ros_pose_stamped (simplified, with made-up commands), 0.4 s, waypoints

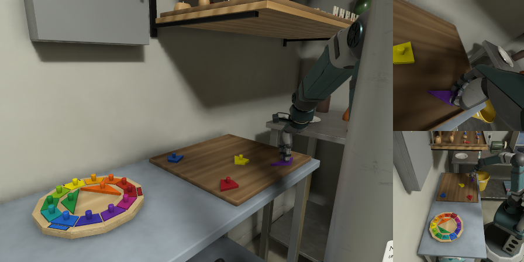R 545 -127 31, -14 4 -99, 95 -27 -14, 7, tips 15 33 124, 24 57 126, 7 53 125. Base. Camera -216 356 367, 94 -20 -28, -20 -98 1
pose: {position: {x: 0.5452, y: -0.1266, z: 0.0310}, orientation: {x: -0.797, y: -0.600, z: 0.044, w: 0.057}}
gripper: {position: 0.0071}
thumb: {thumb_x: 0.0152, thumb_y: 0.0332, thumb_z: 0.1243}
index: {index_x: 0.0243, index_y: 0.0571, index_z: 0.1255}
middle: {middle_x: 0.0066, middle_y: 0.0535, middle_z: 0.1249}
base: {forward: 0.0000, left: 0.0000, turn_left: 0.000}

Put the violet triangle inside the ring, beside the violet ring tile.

pose: {position: {x: 0.5445, y: -0.1277, z: 0.0590}, orientation: {x: -0.797, y: -0.600, z: 0.043, w: 0.057}}
gripper: {position: 0.0000}
thumb: {thumb_x: 0.0155, thumb_y: 0.0387, thumb_z: 0.1230}
index: {index_x: 0.0229, index_y: 0.0530, index_z: 0.1247}
middle: {middle_x: 0.0066, middle_y: 0.0536, middle_z: 0.1244}
